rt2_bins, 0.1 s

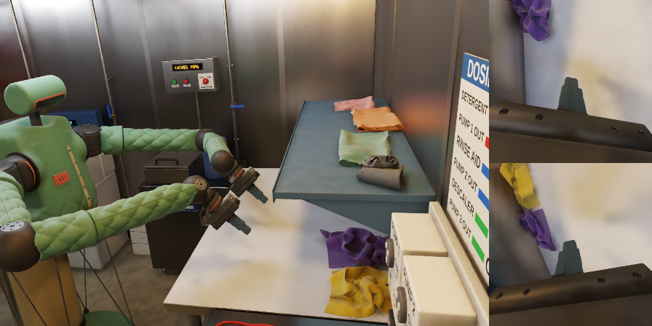R 933 -149 1009, 71 12 -70, -69 -11 -72, 0. L 936 78 1008, 71 0 -70, -70 0 -71, 0. Base. Camera 1286 -1214 1646, -29 89 -34, 96 28 -8

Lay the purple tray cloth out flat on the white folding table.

0 145 128 124 128 128 128 255 145 126 124 128 128 128 255 128 128 128
